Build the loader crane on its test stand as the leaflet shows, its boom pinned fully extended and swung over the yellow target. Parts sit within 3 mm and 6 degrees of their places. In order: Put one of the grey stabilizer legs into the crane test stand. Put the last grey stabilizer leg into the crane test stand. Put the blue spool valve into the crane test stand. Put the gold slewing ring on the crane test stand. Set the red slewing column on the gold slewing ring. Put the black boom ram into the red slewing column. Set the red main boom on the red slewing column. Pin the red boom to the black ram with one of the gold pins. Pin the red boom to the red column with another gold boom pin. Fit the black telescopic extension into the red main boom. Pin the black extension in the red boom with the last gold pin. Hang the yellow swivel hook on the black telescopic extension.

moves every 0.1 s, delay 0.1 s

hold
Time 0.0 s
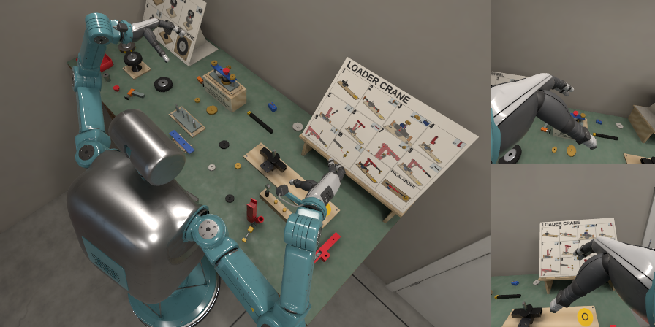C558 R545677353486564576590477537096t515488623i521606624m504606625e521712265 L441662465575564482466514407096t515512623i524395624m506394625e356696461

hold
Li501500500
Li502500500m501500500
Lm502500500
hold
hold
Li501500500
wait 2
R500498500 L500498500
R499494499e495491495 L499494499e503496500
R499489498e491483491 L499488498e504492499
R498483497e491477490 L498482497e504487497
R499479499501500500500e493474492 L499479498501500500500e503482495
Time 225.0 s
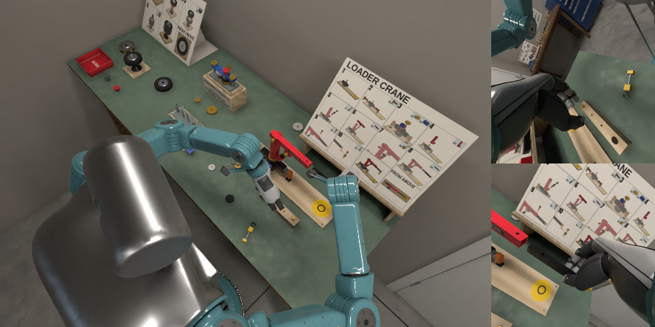C558 R569709359490599512575499566008t515534624i524557625m507558625e557688268 L520722355522596519448494586030t515476624i523431626m506431626e440696399

R495499505501501501500
R496499504
R497500504500500500500
R498500503
hold
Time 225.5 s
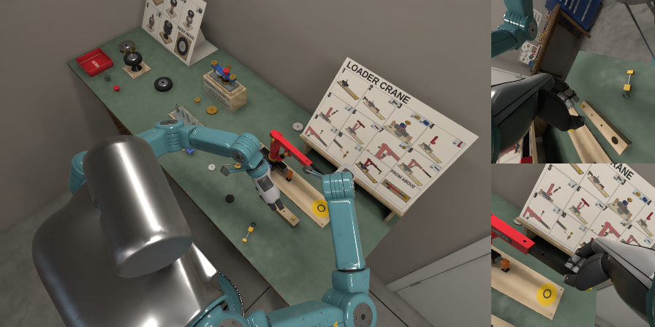C558 R567709362489598514575499566008t515534624i524557625m507558625e557689270 L520722355522596519448494586030t515476624i523431626m506431626e440696399

hold
hold
R496499503501500500500
R493499507
R491499509502499500500e499499506
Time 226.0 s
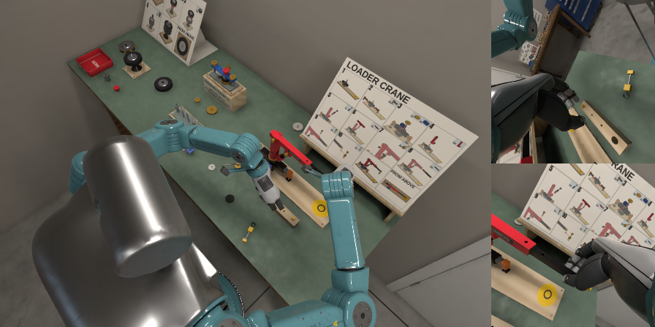C558 R566709362489598514575499566008t515534624i524557625m507558625e556689271 L520722355522596519448494586030t515476624i523431626m506431626e440696399

R491499510e500498505
R491499509502499500500e499500506
R491499509502499500500
R493499507
R494499506501499500500
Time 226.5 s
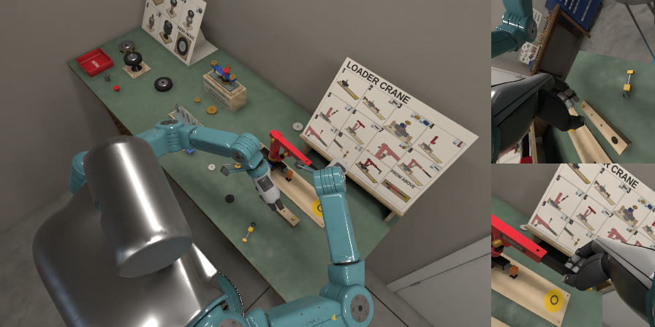C558 R562709368489598518574496567008t515534624i524557625m506557625e556689274 L520722355522596519448494586030t515476624i523431626m506431626e440697399

hold
R499500502
hold
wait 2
Rt501507498i499496499m500497499
Rt499500500i500499500m500499500
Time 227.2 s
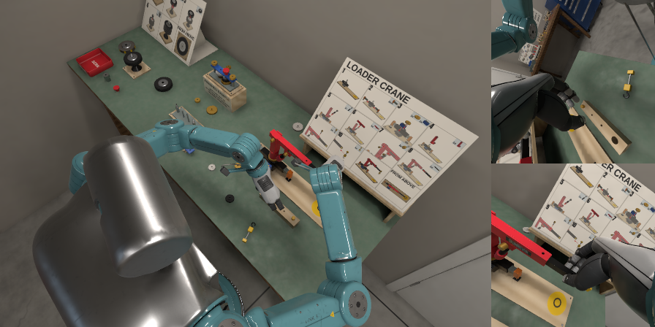C558 R560709369489598518574496567008t515534624i524557625m506557625e555689276 L520722355522596519448494586030t515476624i523431626m506431626e440697399

Rt500499500i500501500m500501500
Rt500499500i500502500m500502500
Rt500499500i500503500m500503500
Rt500498500i500503500m500503500
Rt500492500i500508500m500509500
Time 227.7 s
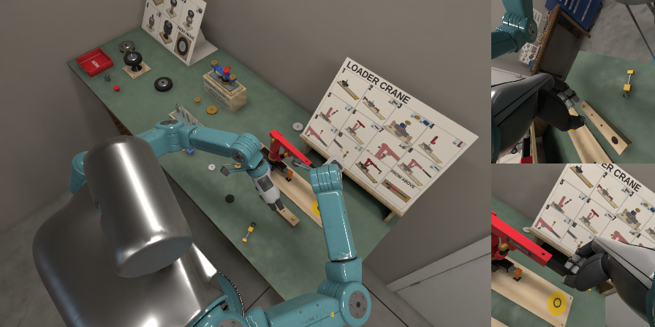C558 R560709369489598518574496567013t515532625i525560625m507560626e555689276 L520722355522596519448494586030t515476624i523431626m506431626e440697399

Rt500493500i500508500m500509500
Ri499507500
hold
hold
hold
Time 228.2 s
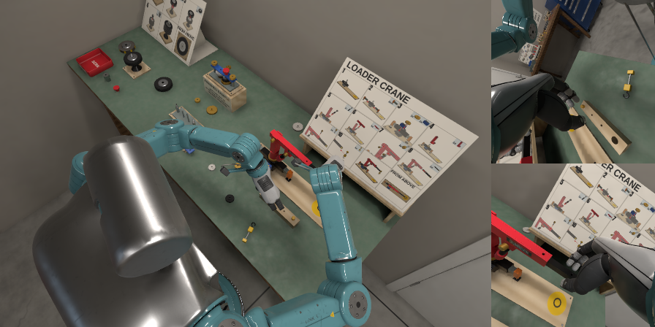C558 R560709369489598518574496567030t515525624i524569625m507569626e555689276 L520722355522596519448494586030t515476624i523431626m506431626e440697399

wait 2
R500502500496501499500
R500503499494501498500t500504500i500497500m500496500
R499502500495501498500t500510500i500492500m500491500
Rt500507500m500494500
Rt501512497i499495499m499494498
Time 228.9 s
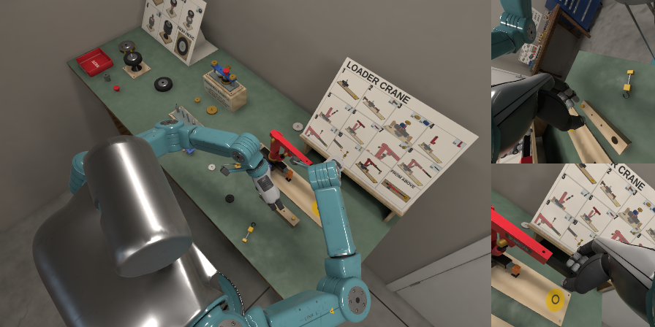C558 R560710369491599513575498567023t515528625i524566626m507566626e555688278 L520722355522596519448494586030t515476624i523431626m506431626e440697399

Rt500501500i500498500m500497500
Rt500501500i500498500m500498500
Rt501515494i499491497m500491496
Rt504531485i498484494m499485492
Rt505537479i497481491m499482489
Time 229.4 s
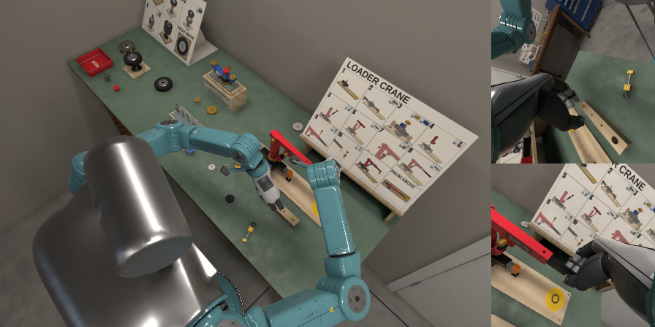C558 R560710369491599512575498567010t515535624i523560625m507560625e555688278 L520722355522596519448494586030t515476624i523431626m506431626e440697399

Rt505535481i497482492
Rt505535481i496481492m497481491
Rm494482491
Rt505532483i498483493m497483492
Rt506531484m504484492
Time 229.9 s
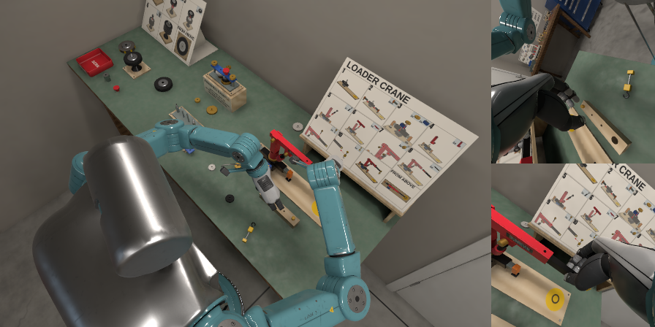C558 R560710369491599512575498567006t514537623i521559625m501559624e555688278 L520722355522596519448494586030t515476624i523431626m506431626e440697399

Rt506530485i500484493
Rt503528486i497485494m498486493
Rt502526488i497487495m498487494
R500500500t501523490i497488496m499488495
Rt501512496i499494498m500494498
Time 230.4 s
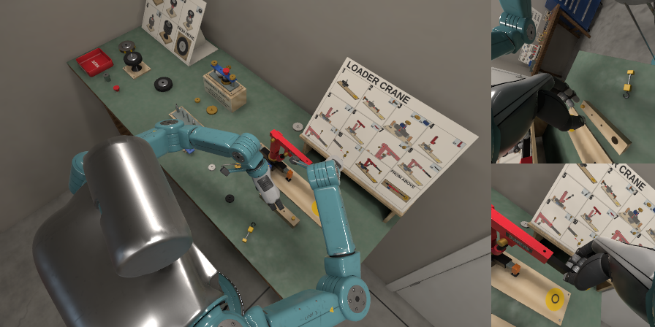C558 R560710369491599512575498567007t516537623i524559625m506559625e555688278 L520722355522596519448494586030t515476624i523431626m506431626e440697399

Rt501500500i500499500m501500500
Rt500499500i501500500m500501500
Rt500499500i500501500
Rt500499499i500502499m500502499
Rt500498499i500503499m500503499
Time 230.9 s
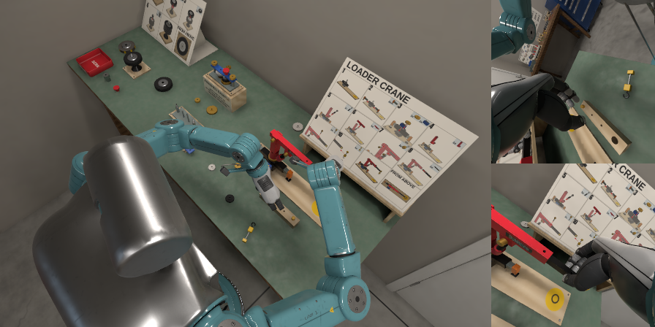C558 R560710369491599512575498566011t516534624i525560625m506561625e555688278 L520722355522596519448494586030t515476624i523431626m506431626e440697399

Rt500490500i500509500m500509500
Rt499491501m500507501
Ri500505501
hold
Rm500501500
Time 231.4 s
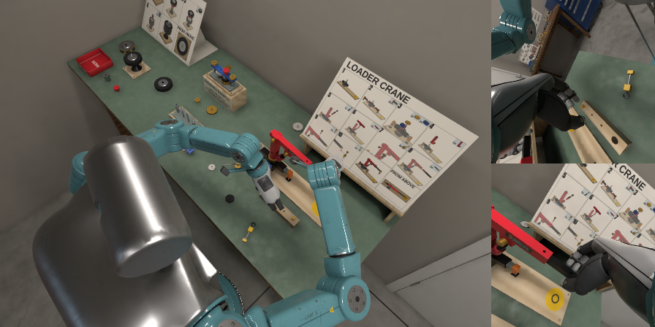C558 R560710369491599512575498566028t516525624i524569625m506568625e555688278 L520722355522596519448494586030t515476624i523431626m506431626e440697399

hold
Ri499500500
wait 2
R501487498 L491496510499498498500
R502474496 L481491521498496497500
R501467495 L473487530497494495500
R496471492500498500500t500502500i500498500m500498500 L470485535497493495500
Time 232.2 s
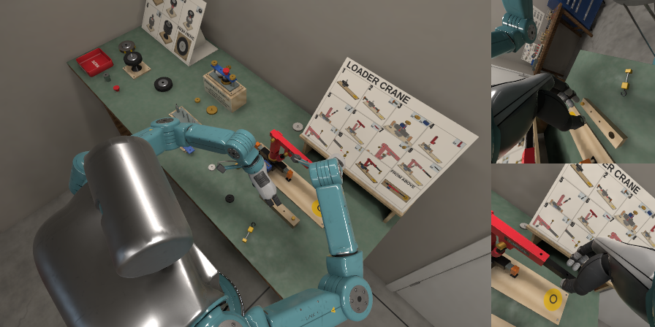C558 R561705368491599513575498566030t515524624i523569626m506569625e555685278 L517721359523595519446497584030t515476624i523431626m506431626e434697402

R484488482502494498500t500506499i500496499m500497499 L469484537497493495500
R471509471502490496500t500501500i500499500m500498500 L469484537497493495500
R467525467502489495500t500506499i500496499m500497499e502520463 L469484536497492495500
R470534469501490496500t500498501i500501501m500500501e500520463 L469484536497492495500
R476544474498492497500i500501500 L469485536497493495500
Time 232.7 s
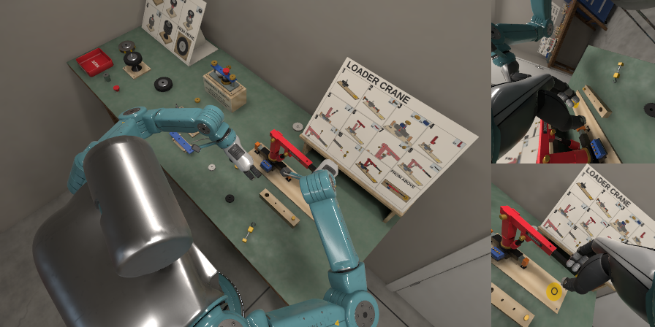C558 R551702358495599515566492575024t515528624i523566625m506567625e557688269 L501712378530594517436507576030t515476624i523431626m506431626e409693409

R482550481496493497500 L470486535497493495500
R486552489493494498500 L476488528498494496500
R488552494492495498500 L484492519499496497500
R491544498492496498500 L492496511
R494532500494497499500 L497499505
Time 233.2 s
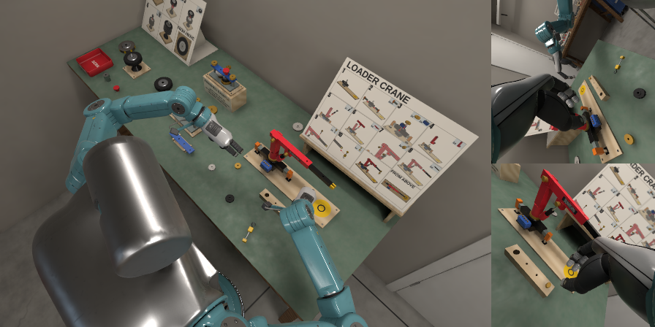C558 R542727349499600506556496583026t515526625i523567625m507567626e554698259 L487705393537592517429516568030t515476624i523431626m506431626e387685410

R496517501496498499500
R499507500
hold
R500500500 L500500500
hold
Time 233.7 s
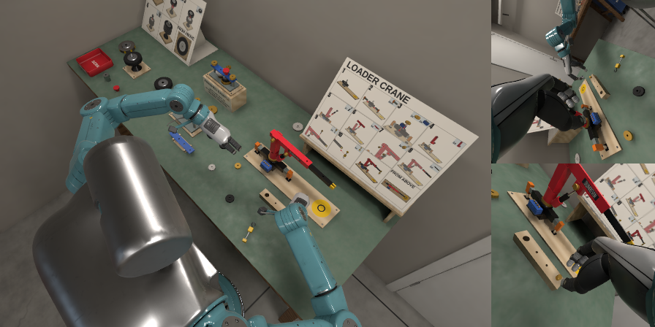C558 R540736348500600500554500584026t515526625i523567625m507567626e552701260 L487705395537592517428516568030t515476624i523431626m506431626e386685410

hold
R500510500
R500520500
R500523500e496505495
R500520500
R501515500
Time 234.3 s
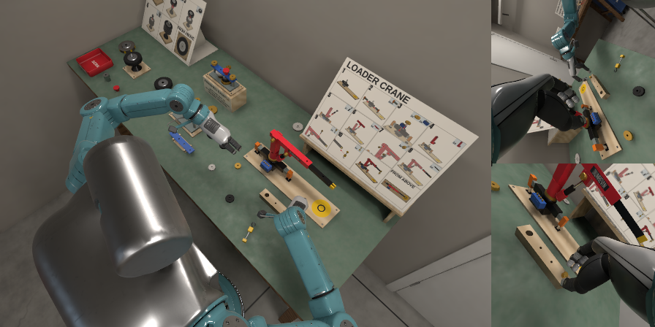C558 R540743348500600500554500584026t515526625i523567625m506567626e551703259 L487705395536592517428516568030t515476624i523431626m506431626e386685410

R500512499
R500506500
hold
R500500500
Rt500504500i500498501m500496500
Rt500506500i500496501m500494500
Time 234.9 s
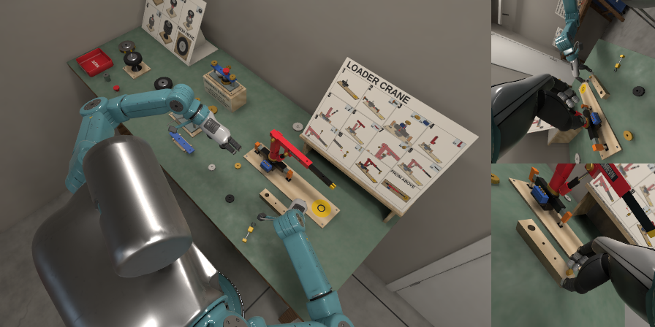C558 R540747348500600500554500584026t515526625i523567625m506567626e549704258 L487705395536592517428516568030t515476624i523431626m506431626e386685410

Rt500506500i500495500m500494500
Rt500505499i500493499m500494499
Rt500505500i500493500m500494500
Rt500504500i500494500m500494500
Rt500503500i500494500m500500499
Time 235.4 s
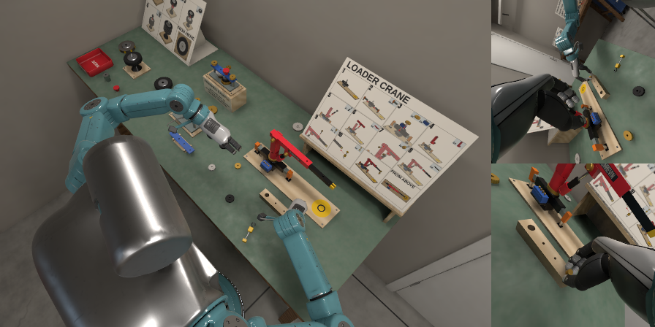C558 R540747348500600500554500584009t515534624i524559626m507558626e549704258 L487705395536592517428516568030t515476624i523431626m506431626e386685410

R499500500500500501500t500505500i500496499m500501499
Rt500503499m500496499
Rt500504499m500494499
Rm500493498
Ri499497499
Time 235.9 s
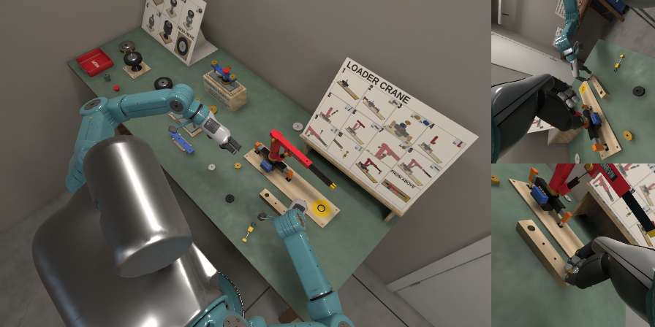C558 R540747348499600500554500584005t515537625i524556626m507558626e549704258 L487705395536592517428516568030t515476624i523431626m506431626e386685410

Rt500505498
Rm499495498
Rt500506498
hold
hold
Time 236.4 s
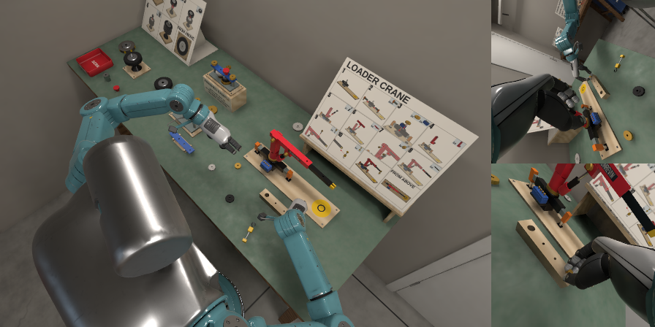C558 R540747348499600500554500584005t516537624i524556626m506557626e549704258 L487705395536592517428516568030t515476624i523431626m506431626e386685410

R500492499
R500483499
R500477500
R500476502t500503499
R501471509501499499500i500498499
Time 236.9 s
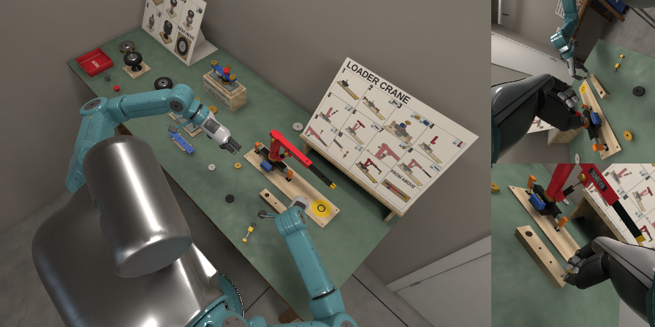C558 R540740348499600500554500584005t516537624i524556626m506557626e551703258 L487705395537592517428516568030t515476624i523431626m506431626e386685409

R502464517502499499500
R502457523502499499500m500497499
R502453524502500499500e507479530
R501450522e506475531
R500448520e504473531
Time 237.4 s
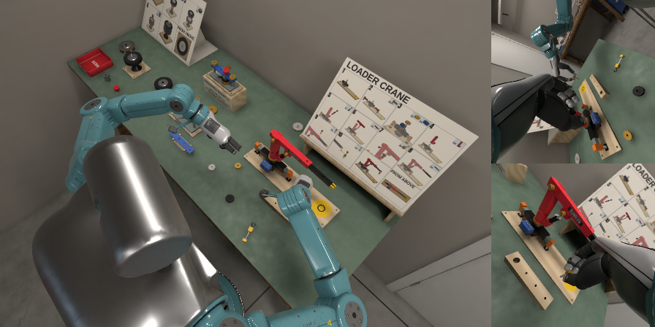C558 R541720358501600503553496585005t516536624i524555625m506557626e553696269 L487705395536592517428516568030t515476624i523431626m506431626e386685410

R501448521500501500500
R504451523499502501500
R511460530
R517471536500501502500
R517485533
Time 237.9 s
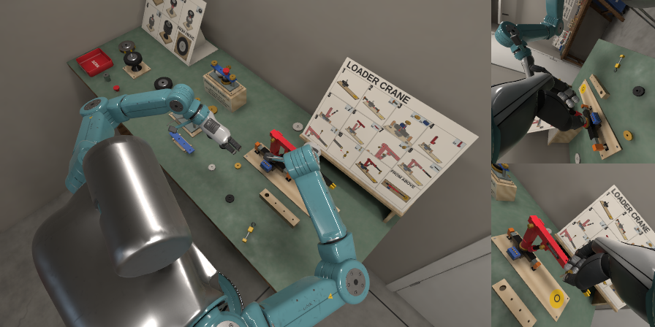C558 R544696371500600502555498584005t516536624i524555625m506557626e554681286 L487705395536592517428516568030t515476624i523431626m506431626e386685410

R514496525501500501500t500506498m500496498
R509501515
R504501507t500506498m500495498
Rt500505499m500496498
Rt500504499
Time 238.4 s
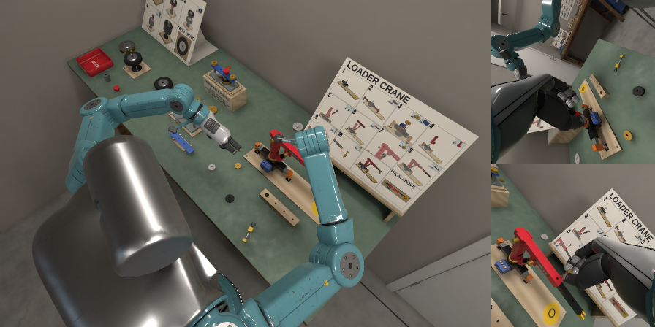C558 R549693381498600503555499584005t516536624i524556625m507557626e550676294 L487705395536592517428516568030t515476624i523431626m506431626e386685410

hold
Ri499499500
hold
R500503500
R500508500500500499500
